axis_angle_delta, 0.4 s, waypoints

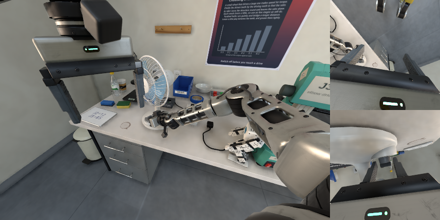R 657 -206 56, 88 23 -42, -26 97 0, 44. L 340 -28 362, 0 0 -100, 0 100 0, 110. Camera 119 -39 486, 74 -37 -56, -44 -90 0

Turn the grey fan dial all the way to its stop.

right position: 0.4 0.2 -0.2
left position: 0.0 0.0 0.0
